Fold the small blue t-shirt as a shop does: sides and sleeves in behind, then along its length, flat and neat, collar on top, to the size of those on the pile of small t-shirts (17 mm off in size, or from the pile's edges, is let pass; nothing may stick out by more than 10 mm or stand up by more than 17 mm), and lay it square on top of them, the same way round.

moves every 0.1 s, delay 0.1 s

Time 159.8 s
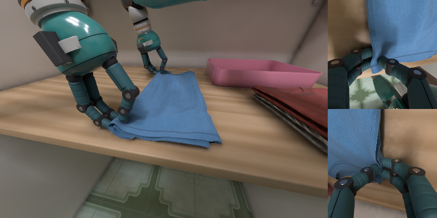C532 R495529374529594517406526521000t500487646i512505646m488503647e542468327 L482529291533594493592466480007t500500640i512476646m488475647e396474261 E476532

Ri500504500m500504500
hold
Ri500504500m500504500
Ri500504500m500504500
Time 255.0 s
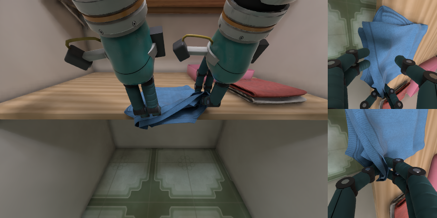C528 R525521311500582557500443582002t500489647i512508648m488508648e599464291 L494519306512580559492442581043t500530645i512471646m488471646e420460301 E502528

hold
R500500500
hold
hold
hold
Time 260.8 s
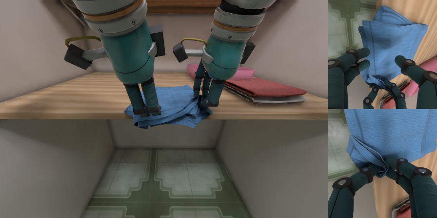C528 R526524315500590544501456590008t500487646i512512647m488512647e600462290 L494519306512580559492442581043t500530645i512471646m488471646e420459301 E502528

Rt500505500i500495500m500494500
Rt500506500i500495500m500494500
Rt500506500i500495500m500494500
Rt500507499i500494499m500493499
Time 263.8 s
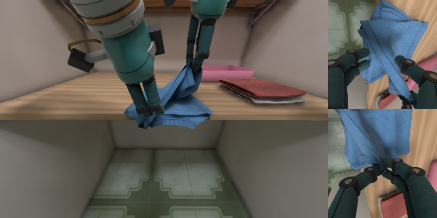C528 R520503322500594534501466594000t500493647i512507648m488505648e595450292 L495519307517579559487442581043t500530645i512471646m488471646e417461300 E502528

L504499505500500487500
L505500505500500487500
L505501505500500487500e482508492
L505502505500500489500
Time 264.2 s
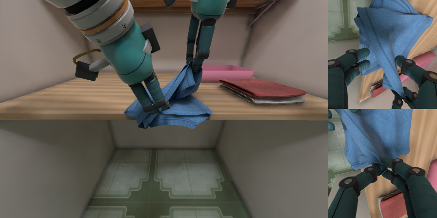C528 R520503322500594534501466594000t500493647i512507648m488505648e595450292 L498518309532574559477446581043t500530645i512471646m488471646e409465297 E502528

L505503505500501491500
R500499500 L505503505500500492500
L504504505500500493500
L504504504500500493500
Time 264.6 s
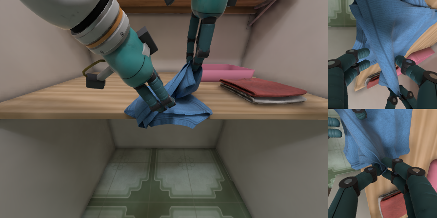C528 R520503322500594534501466594000t500493647i512507648m488505648e595450292 L500519311542569559469450581043t500530645i512471646m488471646e404468294 E502528

L504505504500500494500
L503505503500500495500
L502504503500500496500
L501502501
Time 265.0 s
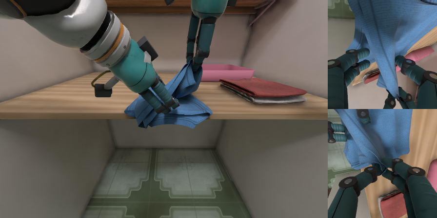C528 R521503322500594534501466594000t500493647i512507648m488505648e595450292 L502521313549565559465453581043t500530645i512471646m488471646e401473292 E502528

L501501500
hold
hold
L500499502t500496500i500504500m500504500
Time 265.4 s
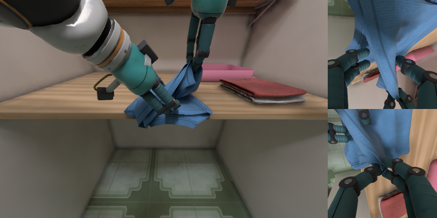C528 R521503322500594534501466594000t500493647i512507648m488505648e595450292 L503521313549564559464454581043t500530645i512471646m488471646e401474292 E502528

L500499504500500499500t500495500i500505500m500505500
L500499505
L501500504t500495500i500505500m500505500
Lt500495500i500505500m500504500
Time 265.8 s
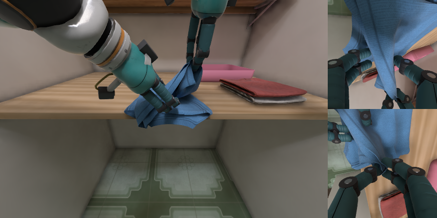C528 R520503322500594534501466594000t500493647i512507648m488505648e595450292 L503521315550564559464454581034t500526645i512475646m488475646e401473292 E502528

Lm500505500
Lt500495500i500505500m500504500
Lt500496500i500505500m500504500
Lt500496500m500504500
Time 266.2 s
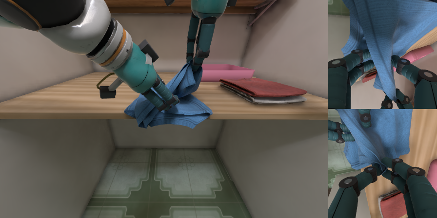C528 R520503322500594534501466594000t500493647i512507648m488505648e595450292 L503521315550564559464454581024t500521645i512480646m488480646e401473292 E502528

Lt500496500i500505500m500504500
Lt500496500i500505500m500504500
Lt500496500m500504500
Lt500496500i500505500m500505500
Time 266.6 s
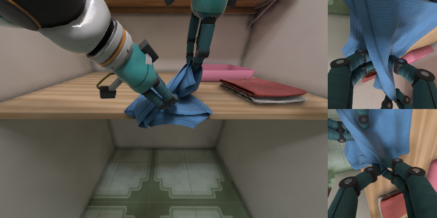C528 R521503322500594534501466594000t500493647i512507648m488505648e595450292 L503521315550564559464454581015t500516645i512485646m488484646e401473292 E502528

Lt500496500i500505500
Lt500496500i500505500m500505500
Lt500495500i500505500m500505500
Li500505500m500505500
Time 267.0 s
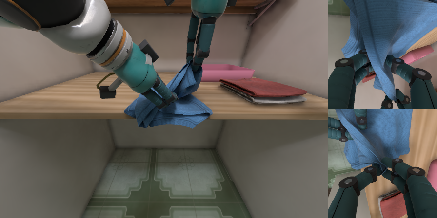C528 R521503322500594534501466594000t500493647i512507648m488505648e595450292 L503521315550564559464454581005t500512645i512490647m488489646e401473292 E502528

Lt500495500i500505500m500505500
Lt500495500i500505500m500505500
Lt500495500i500506500m500505500
Lm500506499
Lt500495498i500505498m500504498
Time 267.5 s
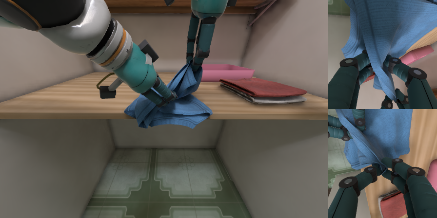C528 R521503322500594534501466594000t500493647i512507648m488505648e595450292 L503521315550564559464454581000t500508647i512494648m488494648e401473292 E502528

Lt500490496i500508496m500508497
Lt500486493i500511494m500510495
Lm500511495
Li500511495
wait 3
R500499501500500501500 L499497501499501502500e501491502
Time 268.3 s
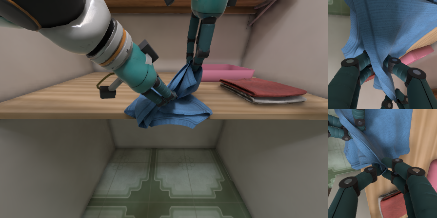C528 R521503322500594534501466594000t500493647i512507648m488505648e595450292 L503521315550564559464454581000t500507647i512495648m488494648e401473292 E502528

R501498502 L499493501499502503500e501485503
R501497502499500502500 L498491503498502504500e501481503
R500497502499500503500 L498490504497501504500
R500497502500500503500 L497488505497502505500
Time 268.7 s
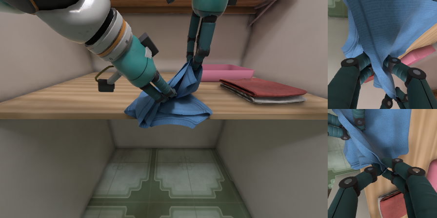C528 R521502322498594534501466594000t500493647i512507648m488505648e596450292 L502519316549567556467454583000t500507647i512495648m488494648e401468293 E502528

R500496502500500503500 L497486504496502506500
R500496503499500503500 L497486504496502506500
R500496504499500503500 L496486504496503506500
R500496504499500503500 L495487506495503506500
